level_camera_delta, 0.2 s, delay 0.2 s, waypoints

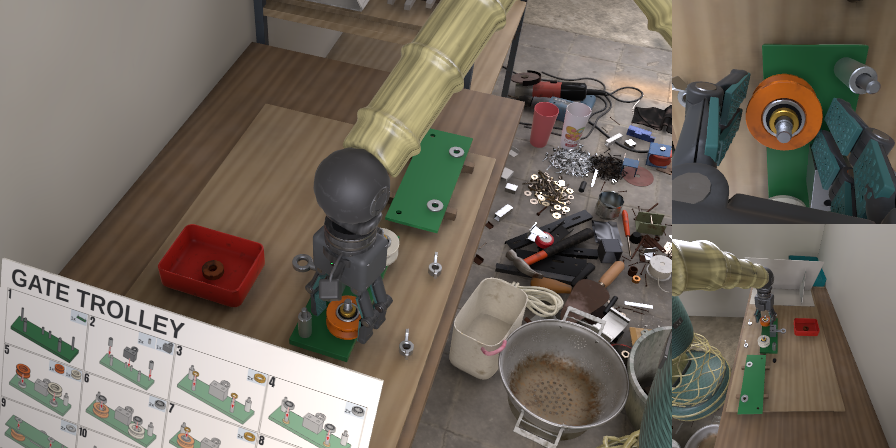R 24 817 634, 0 100 1, -80 0 60, 65. Camera 875, 1 72 70, 100 -1 0

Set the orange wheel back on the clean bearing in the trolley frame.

R501484499500499500497
